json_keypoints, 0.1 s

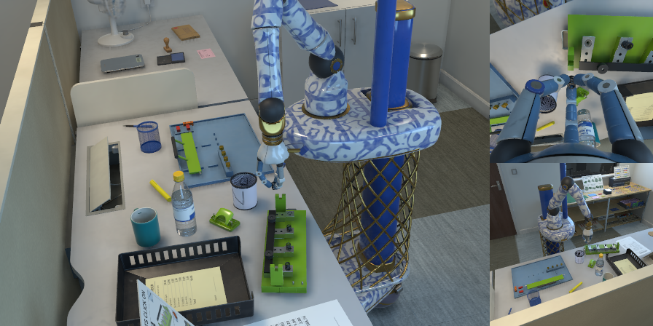R 305 236 139, 0 -2 -100, 72 69 -1, 10, tips 0 -12 147, 11 6 146, -12 7 148. Base. Camera 635 1588 1106, -15 -83 -54, -97 22 -6
{"arm": {"points": [304.7, 238.2, 258.5, 294.4, 226.2, 138.7, 315.7, 246.6, 138.4], "thumb": [0.0, -11.8, 146.8], "index": [10.9, 6.3, 146.4], "middle": [-12.1, 7.1, 147.6]}, "base": [0.0, 0.0, 0.000]}

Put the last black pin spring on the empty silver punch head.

{"arm": {"points": [280.0, 273.1, 248.3, 273.5, 264.3, 128.4, 286.2, 279.7, 128.2], "thumb": [0.0, -7.1, 145.0], "index": [5.8, 4.0, 144.2], "middle": [-5.3, 3.4, 144.2]}, "base": [0.1, -0.1, 0.000]}
